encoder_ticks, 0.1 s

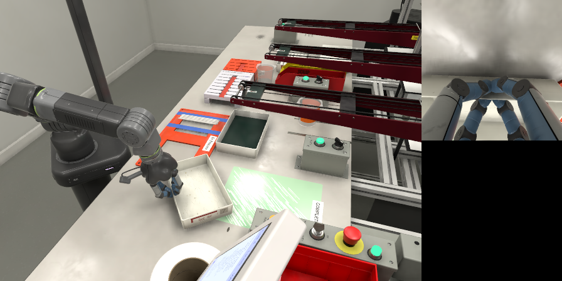R joints 23 46 71 87 144 -69 98, 504 259 40, 1 20 -98, -66 73 15, 2, tips 0 -8 145, 8 -1 146, -1 9 146, -9 1 146. Camera 1113 150 684, -73 29 -61, 41 91 -6
2305,2569,2854,3038,3682,1262,3165,2,0,-8,145,8,-1,146,-1,9,146,-9,1,146

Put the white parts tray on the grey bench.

2307,2564,2860,3030,3688,1251,3162,0,0,18,125,-28,0,112,0,-29,112,30,0,112
